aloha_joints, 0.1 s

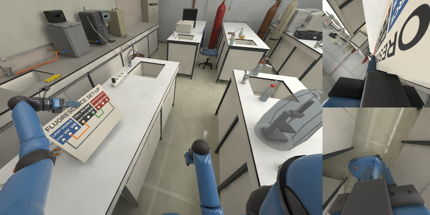R joints 7 -10 128 0 -111 -7, 374 -248 62, 11 -1 -99, 1 -100 1, 31. L joints 29 57 52 56 -95 146, 746 370 309, 48 -68 -55, 46 73 -50, 7. Torso joints 770. Base. Head -11 43. Camera 112 -16 801, 71 -14 -69, -20 -98 0
[0.502, 0.993, 0.904, 0.980, -1.660, 2.544, 0.07, 0.117, -0.179, 2.228, 0.008, -1.939, -0.119, 0.33, 0.770, 0.000, 0.000, 0.000, -0.200, 0.759]

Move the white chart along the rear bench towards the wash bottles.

[0.503, 0.990, 0.912, 0.984, -1.665, 2.550, 0.00, 0.118, -0.182, 2.232, 0.008, -1.939, -0.120, 0.33, 0.770, 0.030, -0.017, 0.000, -0.200, 0.759]
